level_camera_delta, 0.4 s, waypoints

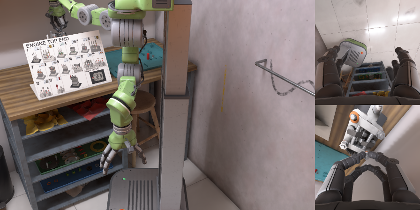R -563 755 2002, 6 99 16, -92 -1 39, 3, tips 19 -11 145, 18 9 146, -18 5 145, -18 -5 145. L -102 858 941, 0 100 0, -92 0 -40, 126, tips 18 74 147, 18 -74 147, -18 -74 147, -18 74 147. Base. Camera 1782, 1 54 84, 100 -2 0

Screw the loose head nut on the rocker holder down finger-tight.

R514501494500599499497t499523487i501461471m500465474r500535474 L501499501500500500500 B500500500
